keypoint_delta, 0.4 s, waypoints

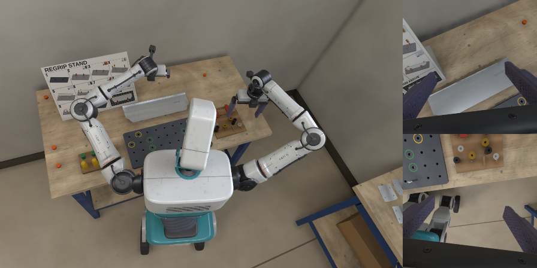R 357 1033 699, 0 100 0, 100 0 8, 128. L -80 1041 893, 5 84 54, 100 -8 4, 128. Base. Camera 1328, 13 87 48, 99 -15 0

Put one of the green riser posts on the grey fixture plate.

R500500500 L467525457472515484520513469 B500500500
